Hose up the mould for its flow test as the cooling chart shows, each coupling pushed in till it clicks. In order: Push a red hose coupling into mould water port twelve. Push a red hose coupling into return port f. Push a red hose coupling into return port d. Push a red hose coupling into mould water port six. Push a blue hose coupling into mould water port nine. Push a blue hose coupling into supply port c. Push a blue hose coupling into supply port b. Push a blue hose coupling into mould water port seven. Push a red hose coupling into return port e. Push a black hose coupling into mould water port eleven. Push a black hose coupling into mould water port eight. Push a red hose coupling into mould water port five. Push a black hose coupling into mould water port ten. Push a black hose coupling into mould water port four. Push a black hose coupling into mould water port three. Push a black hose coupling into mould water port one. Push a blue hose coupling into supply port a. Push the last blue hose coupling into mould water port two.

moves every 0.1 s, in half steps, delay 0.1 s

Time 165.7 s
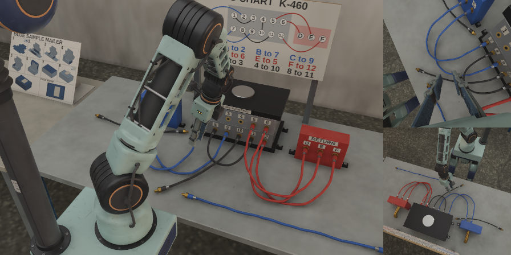C537 R500691483476596513545500589031e500565412

R447498458498444501500
R446498456500442500500
R445508454500444500500
R446524451498444501500
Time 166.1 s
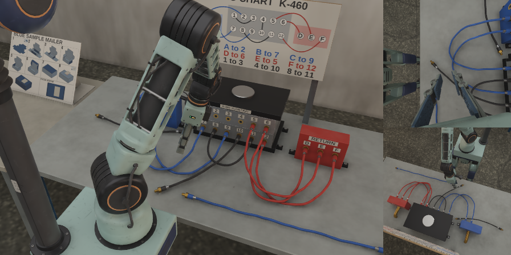C537 R488692474473596502504500600031e498564410

R447548453498450501500
R452574455500460500500
R458578463500468500500
R469564475500478500500
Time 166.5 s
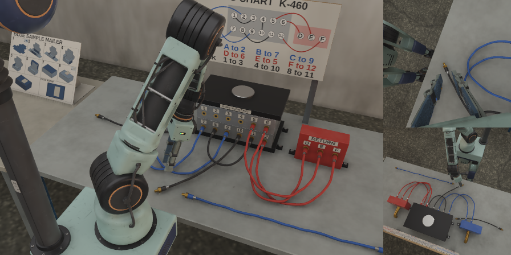C537 R478705465474596492472500596031e502568416

R479540486500488500500
R493516495
hold
R500498500500500500500
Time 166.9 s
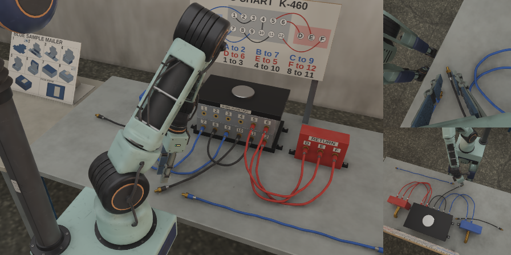C537 R475711463474596491467500594031e504571420

R500498500
R503512501500498500500
R505532502501496497500
R507550505501496497500
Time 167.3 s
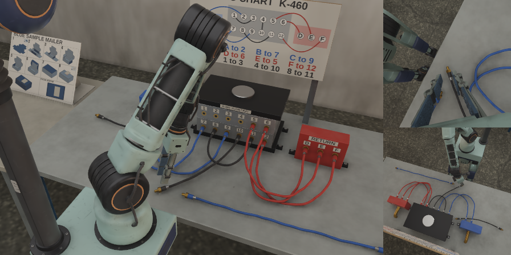C537 R476714463475596490465500594031e505573423

R506562508503496496500
R505558506502496495500
R502544504
R498524501
